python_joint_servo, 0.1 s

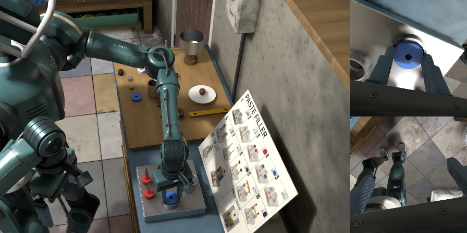R joints 118 70 -83 125 -62 110 -119, 309 -279 389, 0 0 -100, 0 -100 0, 110. L joints 82 12 -104 78 85 -73 16, 481 17 78, 0 -1 -100, -78 -62 0, 42. Torso joints 488. Base. Camera 695 -754 1227, -19 68 -71, 95 30 3
right.servo_j([2.057, 1.223, -1.455, 2.185, -1.081, 1.926, -2.080])
right.gripper.move(0.110)
left.servo_j([1.424, 0.212, -1.810, 1.362, 1.482, -1.272, 0.278])
left.gripper.move(0.042)
torso.move(0.488)
base.move(0.000, 0.000, 0.000)

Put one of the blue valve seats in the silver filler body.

left.servo_j([1.424, 0.214, -1.810, 1.364, 1.480, -1.271, 0.279])
left.gripper.move(0.056)
